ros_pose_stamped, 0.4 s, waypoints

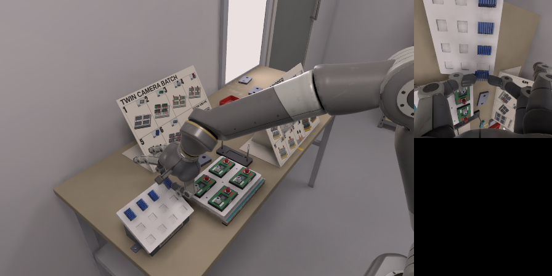R 689 185 137, 48 7 -88, 86 14 48, 22, tips 0 -26 158, 30 110 168, 0 19 160, -30 110 168. Base. Camera 166 517 739, 59 -55 -59, -68 -73 0
pose: {position: {x: 0.6892, y: 0.1851, z: 0.1368}, orientation: {x: 0.629, y: 0.736, z: 0.189, w: 0.163}}
gripper: {position: 0.0222}
thumb: {thumb_x: 0.0000, thumb_y: -0.0262, thumb_z: 0.1581}
index: {index_x: 0.0303, index_y: 0.1103, index_z: 0.1682}
middle: {middle_x: 0.0000, middle_y: 0.0193, middle_z: 0.1599}
ring: {ring_x: -0.0303, ring_y: 0.1101, ring_z: 0.1682}
base: {forward: 0.0000, left: 0.0000, turn_left: 0.000}

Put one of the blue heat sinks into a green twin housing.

pose: {position: {x: 0.6836, y: 0.0875, z: 0.0983}, orientation: {x: 0.648, y: 0.759, z: 0.039, w: 0.034}}
gripper: {position: 0.0073}
thumb: {thumb_x: 0.0000, thumb_y: -0.0240, thumb_z: 0.1572}
index: {index_x: 0.0303, index_y: 0.1102, index_z: 0.1683}
middle: {middle_x: 0.0000, middle_y: 0.0168, middle_z: 0.1589}
ring: {ring_x: -0.0303, ring_y: 0.1102, ring_z: 0.1682}
base: {forward: -0.0001, left: 0.0000, turn_left: 0.000}
